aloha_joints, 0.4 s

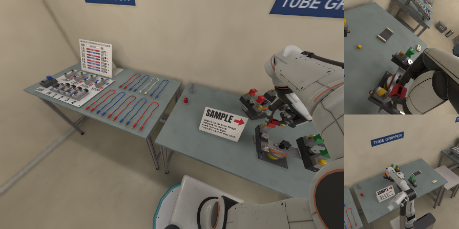R joints 2 -5 107 -65 95 67, 501 -140 215, 0 2 -100, 0 -100 -2, 12, tips 22 42 176, 22 88 178, 10 64 89, -15 61 80, -31 59 72. Torso joints 400. Base. Camera 13 185 643, 61 25 -76, 38 -93 0
[0.027, -0.082, 1.863, -1.143, 1.661, 1.176, 0.09, 0.022, 0.042, 0.176, 0.022, 0.088, 0.178, 0.010, 0.064, 0.089, -0.015, 0.061, 0.080, -0.031, 0.059, 0.072, 0.400, 0.000, 0.000, 0.000]

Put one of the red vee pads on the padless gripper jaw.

[0.027, -0.076, 1.886, -1.134, 1.632, 1.205, 0.00, 0.023, 0.056, 0.173, 0.024, 0.074, 0.174, 0.010, 0.064, 0.089, -0.014, 0.060, 0.080, -0.030, 0.059, 0.073, 0.400, 0.000, 0.000, 0.000]
